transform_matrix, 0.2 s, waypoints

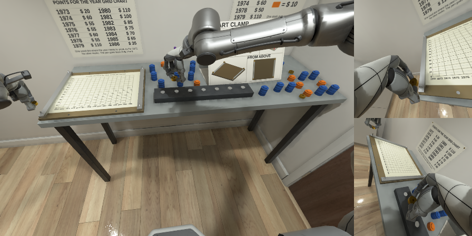R 667 -62 920, 0 -1 -100, 76 65 -1, 9, tips 17 33 122, 18 68 124, 7 48 68, -11 47 60. L 648 505 858, 0 0 -100, -87 -50 0, 10, tips 17 -32 122, 18 -68 124, 7 -49 67, -12 -46 60. Base. Camera 134 -8 1273, 67 -8 -74, -12 -99 0
right matrix: -0.649 0.761 -0.004 0.667 0.761 0.649 -0.005 -0.062 -0.002 -0.006 -1.000 0.920; gripper: 0.009; thumb: 0.017 0.033 0.122; index: 0.018 0.068 0.124; middle: 0.007 0.048 0.068; ring: -0.011 0.047 0.060
left matrix: 0.500 -0.866 0.003 0.648 -0.866 -0.500 -0.004 0.505 0.005 -0.001 -1.000 0.858; gripper: 0.010; thumb: 0.017 -0.032 0.122; index: 0.018 -0.068 0.124; middle: 0.007 -0.049 0.067; ring: -0.012 -0.046 0.060
base: 0.000 0.000 0.000

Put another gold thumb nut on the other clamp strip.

right matrix: -0.635 0.772 0.002 0.662 0.772 0.635 -0.001 -0.009 -0.002 0.001 -1.000 0.918; gripper: 0.000; thumb: 0.018 0.044 0.119; index: 0.020 0.057 0.119
left matrix: 0.502 -0.865 0.005 0.648 -0.865 -0.502 -0.005 0.504 0.007 -0.002 -1.000 0.858; gripper: 0.000; thumb: 0.017 -0.043 0.118; index: 0.020 -0.057 0.119; middle: 0.007 -0.048 0.068; ring: -0.011 -0.046 0.061
base: -0.001 0.000 0.001
